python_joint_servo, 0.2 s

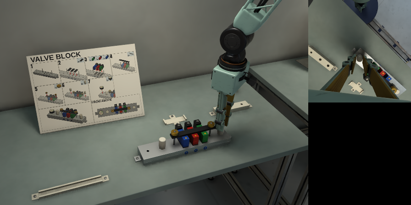R joints 52 24 130 0 26 4, 371 -432 85, 0 0 -100, 83 56 0, 28. Torso joints 24. Camera 928 338 823, -28 -76 -58, -94 34 1
arm.servo_j([0.902, 0.418, 2.274, 0.001, 0.448, 0.070])
arm.gripper.move(0.028)
torso.move(0.024)

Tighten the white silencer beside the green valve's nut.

arm.servo_j([0.902, 0.418, 2.274, 0.001, 0.448, 0.125])
arm.gripper.move(0.038)
